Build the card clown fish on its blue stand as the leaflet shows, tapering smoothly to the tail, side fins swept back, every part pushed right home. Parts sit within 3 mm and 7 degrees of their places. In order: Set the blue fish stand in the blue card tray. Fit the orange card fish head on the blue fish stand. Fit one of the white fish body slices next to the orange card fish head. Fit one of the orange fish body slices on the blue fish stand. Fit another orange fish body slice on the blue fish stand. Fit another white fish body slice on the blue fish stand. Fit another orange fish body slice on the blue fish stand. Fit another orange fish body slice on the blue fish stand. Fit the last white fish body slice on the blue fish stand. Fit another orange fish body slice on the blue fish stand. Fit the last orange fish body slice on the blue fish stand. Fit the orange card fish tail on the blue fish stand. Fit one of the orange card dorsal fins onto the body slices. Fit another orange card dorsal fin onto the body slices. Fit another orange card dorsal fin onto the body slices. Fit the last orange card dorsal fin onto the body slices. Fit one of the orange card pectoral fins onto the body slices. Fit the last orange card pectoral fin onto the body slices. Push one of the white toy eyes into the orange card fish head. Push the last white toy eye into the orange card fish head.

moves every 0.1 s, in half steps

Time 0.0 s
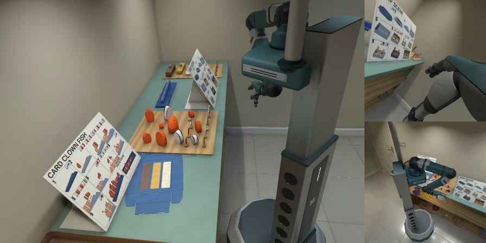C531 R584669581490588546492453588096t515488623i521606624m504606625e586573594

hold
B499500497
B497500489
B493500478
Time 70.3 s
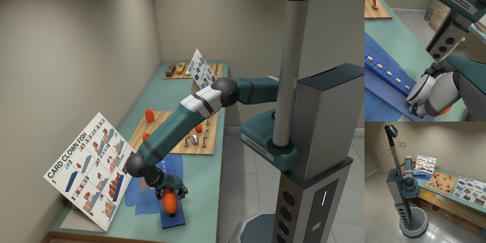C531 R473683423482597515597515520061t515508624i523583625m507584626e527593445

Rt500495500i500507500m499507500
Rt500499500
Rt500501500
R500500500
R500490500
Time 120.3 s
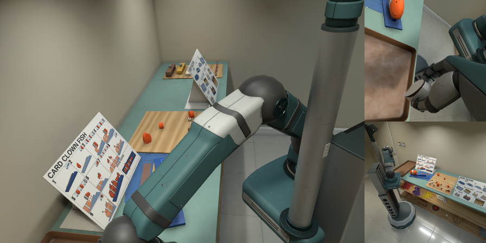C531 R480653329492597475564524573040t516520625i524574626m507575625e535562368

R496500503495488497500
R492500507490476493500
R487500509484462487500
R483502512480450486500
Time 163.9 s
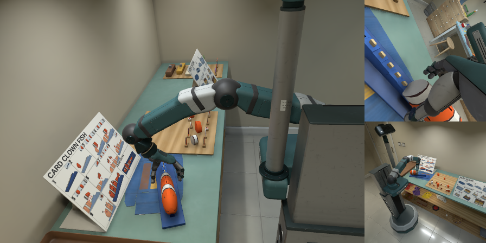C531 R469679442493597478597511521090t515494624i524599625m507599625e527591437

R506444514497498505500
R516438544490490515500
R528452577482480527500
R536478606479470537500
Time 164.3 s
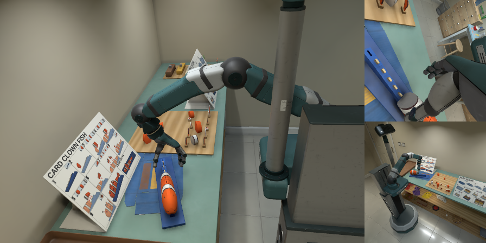C531 R473668454482593468591528529090t515494624i524599625m507599625e535576442

R539498621484464541500
R541504622490462542500
R542506620497460541500
R541508617506458541500
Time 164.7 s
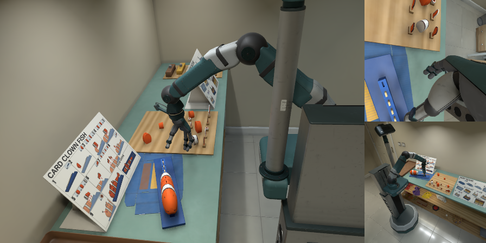C531 R482669481466582454566555551090t515494624i524599625m507599625e549563454

R540508619513456540500
R539506621519456537500
R541504622525456531500
R543504623531454527500
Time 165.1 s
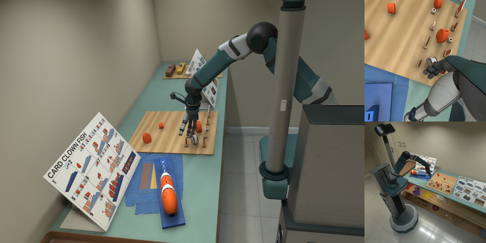C531 R490670507462580455530557576090t515494624i524599625m507599625e560558463

R542502625538454522500
R543504623543454517500
R540506619546454510500
R539508618549456505500
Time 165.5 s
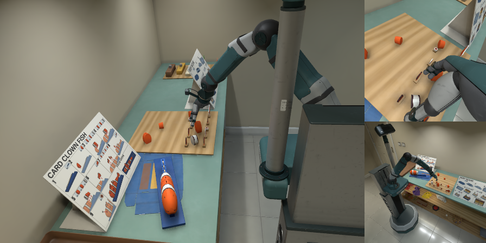C531 R499671533467589469494531595090t515494624i524599625m507599625e566558472

R535508612549460500500
R532508597547464497500
R524516573538474497500
R511532539521486497500
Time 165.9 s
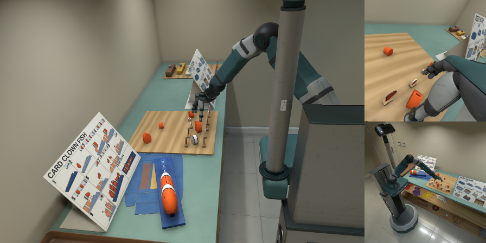C531 R505674551474596490472503596090t515494624i524599625m507599625e569562479

R503536515
R502520505
R502504501502500501500
hold
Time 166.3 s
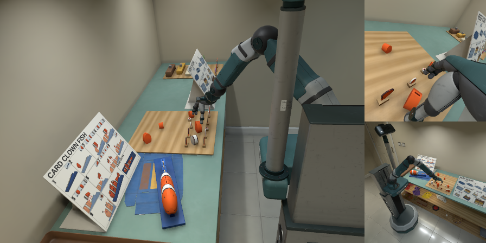C531 R506678552474596491471501596090t515494624i524599625m507599625e568565481

R500500500
R500508500t500512500i500489500m500490500
R499522497t500514500i500488500m500488500
R497538496500498500500t500512500i500489500m500488500
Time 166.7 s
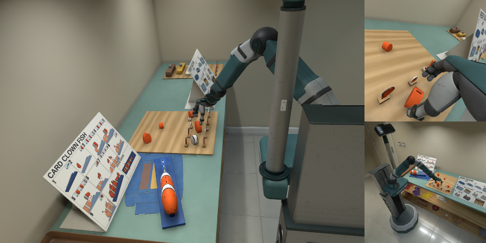C531 R505681552474596491471501596068t515506624i524589625m507589625e567566482

R498548499t500503500i500499500m500498500
R500550500t500513500i499494500m500494499
R500540500t500503500i500499500m500498500
R500524500t500512499i500494500m500493499
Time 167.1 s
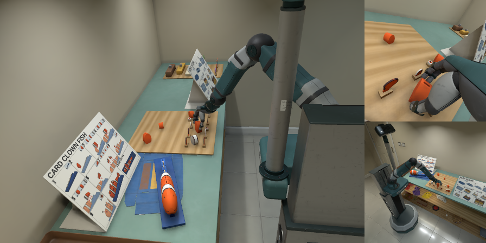C531 R505691552475596491470501595055t515514624i524585626m507584625e564572486

R500510500t500496500i500499500m500499500
R502502501
hold
hold
Rt500505500i500495500m500495500
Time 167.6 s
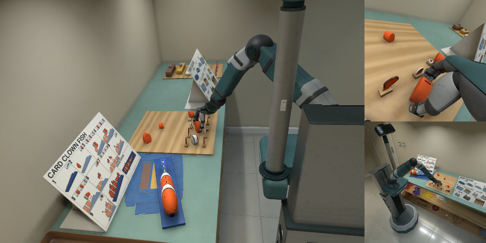C531 R505692552474596491470501595057t515511624i524583626m507583625e564573486

Rt500505500
Rt500505500m500495500
Rt500504500i500495500m500495500
Rt500504500i500495500m500495500
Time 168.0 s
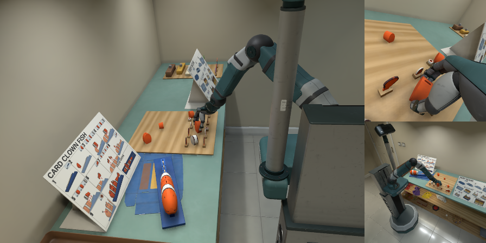C531 R505691552474596491470501595046t515516624i524578626m507576625e564573486

Rt500504500i500495500m500495500
Rt500504500i500494500m500495500
Rt500499500i500497500m499500500
Rt500505499i500498499m500499499
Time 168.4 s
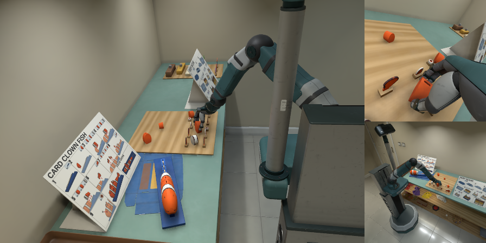C531 R505691552474596491470501595040t515517625i524573626m506572625e564573486

Rt500511498i500497499m500497499
Rt501515498i499495499m500495499
Rt501513498i499494499m500494499
R500488500t501513498i499492499m500493498
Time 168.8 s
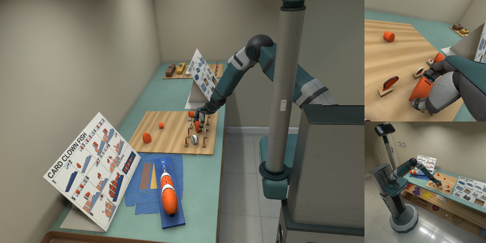C531 R505691552474596491470501595038t515520624i524573625m506573625e564573486

R500466500
R494442490500498500500
R483428467500494500500
R466434438500488500500
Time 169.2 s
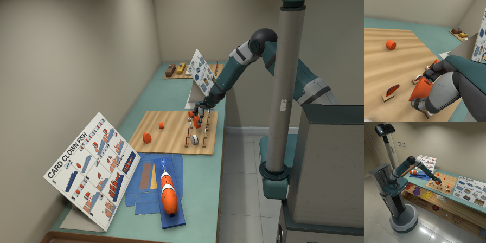C531 R503680549474596491468500595037t515520624i524573626m507572625e566565481

R451456410500482500500
R440474393500478500500
R435478389498476499500
R434480388498476499500
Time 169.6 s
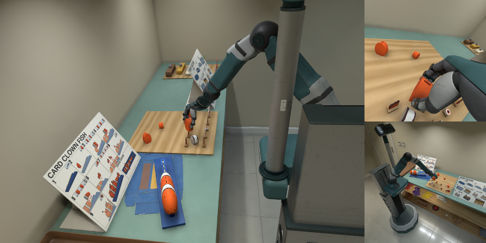C531 R492673528476596488454500589037t515520624i524573626m507572625e564558470

R435480386500476500500
R437482385500474500500
R435480384500474500500
R435480384500474500500
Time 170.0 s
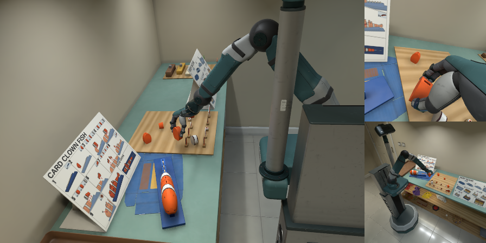C531 R479669504479597484438500579037t515520624i524573626m507572625e561555459

R436478387500476500500
R435478386498476499500
R435480384500476500500
R436482382500476500500
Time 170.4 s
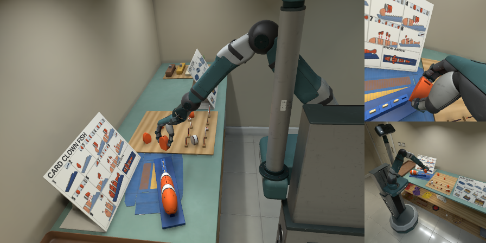C531 R465664481483597481425500566037t515520624i524573626m507572625e557554450

R438484383500476500500
R444484393500478500500
R451484410500482500500
R466488435499488502500t502513497
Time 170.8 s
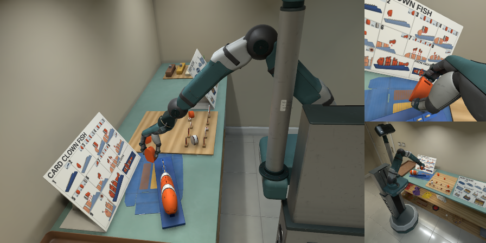C531 R453661459487597479415500553037t515520624i524573626m507572625e553555442

R484494465
hold
hold
hold
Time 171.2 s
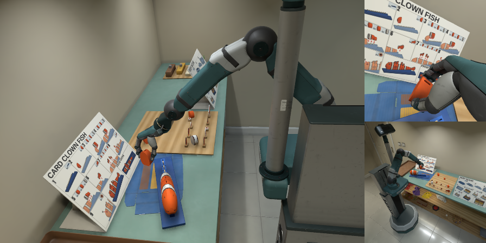C531 R451660455487597478414500551037t516520624i524573626m507572625e552555441

B502500500
B510500500
B521500499
R502500505 B533500499
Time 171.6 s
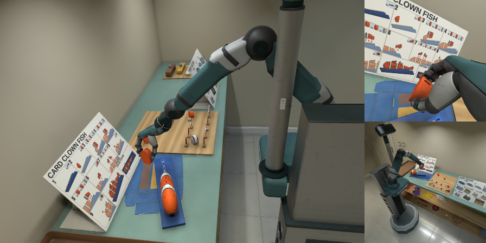C531 R452660459487597478414500551037t516520624i524573626m507572625e553555445

B543500498
B552500498
B558500498
B562500498
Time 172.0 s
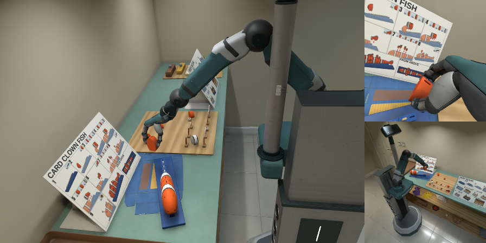C531 R455660481487597478414500552037t516520624i524573626m507572625e557555466

B565500497
B566500497
B563500497
B558500498
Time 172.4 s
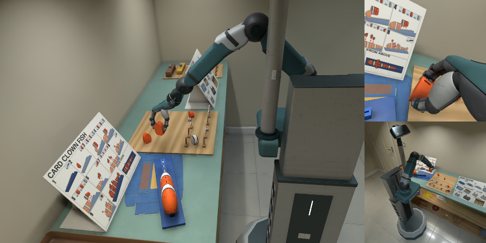C531 R461660510486597478415500552037t516520624i524573626m507572625e562555494

B552500498
B543500498
B533500499
B522500499
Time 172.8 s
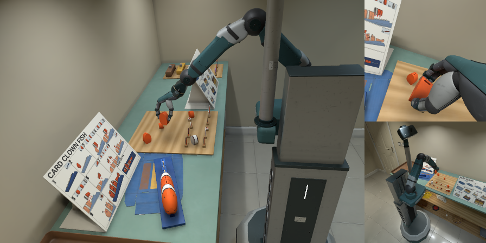C531 R464660530486597478415500553037t516520624i524573626m507572625e565555514

B510500500
B504500505
B504500516
B508500528
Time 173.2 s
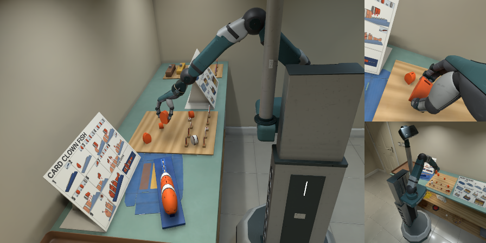C531 R464660530487597478414500551037t516520624i524573626m507572625e566555516

R500500500 B513500540
B517501551
B519501560
B521501566
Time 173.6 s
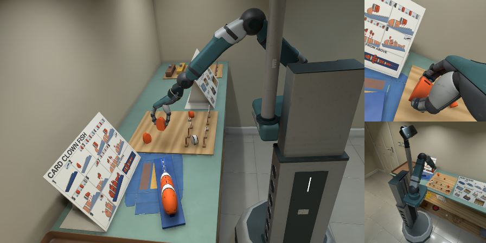C531 R461660514490597476407500538037t516520624i524573626m507572625e563555515

R501500498 B524501572
B525502576
B525502578
B525502576
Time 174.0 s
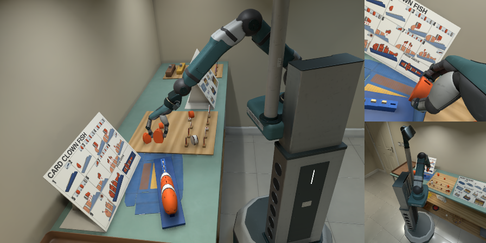C531 R460660488496597474401500516037t516520624i524573626m507572625e559555512

B524502572
B522501567
B520501560
B517501553
